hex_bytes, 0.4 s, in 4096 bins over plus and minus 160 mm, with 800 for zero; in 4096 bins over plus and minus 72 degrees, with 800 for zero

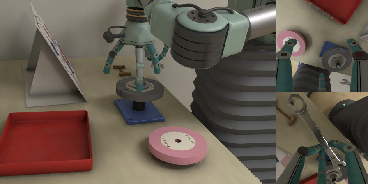R 70 366 1167, 0 100 0, 53 0 -85, 10, tips 0 -6 145, 23 14 146, -5 3 145. L 11 324 862, 0 100 0, -93 0 36, 142, tips 0 82 147, 71 -41 147, -71 -41 147. Base. Camera 493, 3 40 92, 100 -6 0

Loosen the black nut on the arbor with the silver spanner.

71D9BA8327FB802A2CE4F8008008008008008008008008008037FE800800800800000800800800800800800800800800800800800
